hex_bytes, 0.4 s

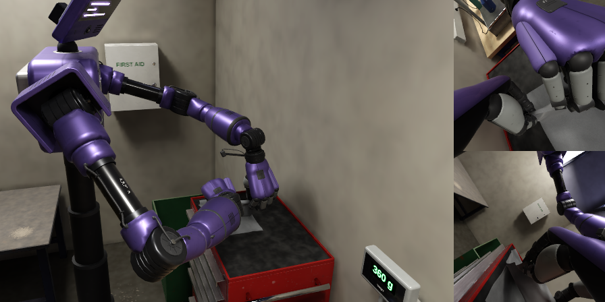R -35 888 1562, 11 78 62, -47 -51 72, 0, tips 27 75 216, 36 98 219, 7 97 220, -22 91 213, -48 95 191. L 130 889 1608, -7 85 52, -37 -51 78, 0, tips 26 -69 217, 37 -91 220, 7 -88 218, -22 -88 213, -48 -91 191. Camera 1049, 1 36 93, 100 -1 0

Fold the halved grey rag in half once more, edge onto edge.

8A261E88E80180D7FDFFF80080080080080080080080080080080080080080080084E6118B8800800800FFF800800800800800800800800800800800800800800800
